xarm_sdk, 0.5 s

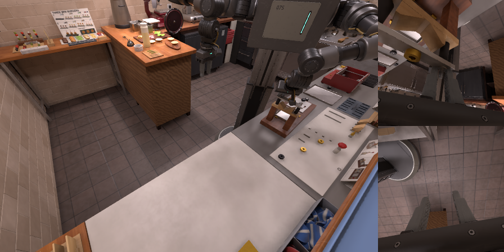R 432 -351 1182, 0 0 -100, 89 -45 0, 42. L 338 71 1087, -65 -1 -76, 1 -100 1, 14. Base. Camera 1214 -165 1580, -66 -24 -71, -34 94 0
right.set_servo_cartesian([431.5, -350.5, 1182.3, 180.0, -0.2, 63.5])
right.set_gripper_position(321)
left.set_servo_cartesian([337.7, 71.4, 1086.6, 179.4, 40.2, 0.1])
left.set_gripper_position(105)
base.move(0.0, 0.0, 0.0)

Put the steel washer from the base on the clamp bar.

right.set_servo_cartesian([431.8, -350.4, 1182.1, 180.0, -0.2, 63.5])
left.set_servo_cartesian([337.9, 71.3, 1086.5, 179.5, 40.1, 0.1])
left.set_gripper_position(221)
base.move(0.1, 0.0, 0.0)
